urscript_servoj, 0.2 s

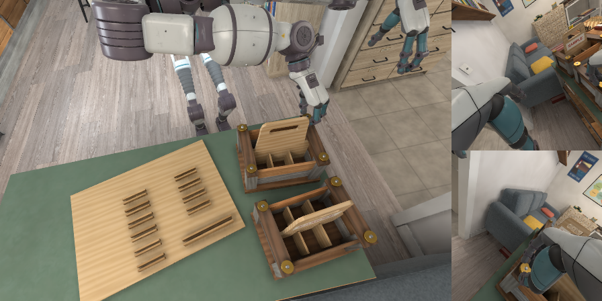R joints 147 6 -106 100 69 -72 96, 713 232 915, 2 2 -100, 100 9 2, 19, tips 23 38 153, 33 79 154, 8 76 153. L joints 83 72 -13 110 72 -94 24, 679 499 1046, 0 1 -100, -100 -1 0, 119, tips 21 14 152, 30 -130 154, 6 -130 154. Torso joints 280. Camera 1088 -155 1523, -49 11 -86, 34 94 -7
servoj([2.5718, 0.1055, -1.8581, 1.7508, 1.2082, -1.2601, 1.6749]) # right
rq_move(214) # right
set_thumb([0.023, 0.038, 0.153]) # right
set_index([0.033, 0.079, 0.154]) # right
set_middle([0.008, 0.076, 0.153]) # right
servoj([1.4493, 1.2509, -0.2350, 1.9275, 1.2480, -1.6329, 0.4123]) # left
rq_move(0) # left
set_thumb([0.021, 0.014, 0.152]) # left
set_index([0.030, -0.130, 0.154]) # left
set_middle([0.006, -0.130, 0.154]) # left
set_torso([0.280])

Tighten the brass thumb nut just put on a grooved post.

servoj([2.5509, 0.0806, -1.8311, 1.7240, 1.2256, -1.3512, 1.7310]) # right
rq_move(212) # right
set_thumb([0.024, 0.038, 0.152]) # right
servoj([1.4451, 1.2527, -0.2330, 1.9299, 1.2488, -1.6298, 0.4141]) # left
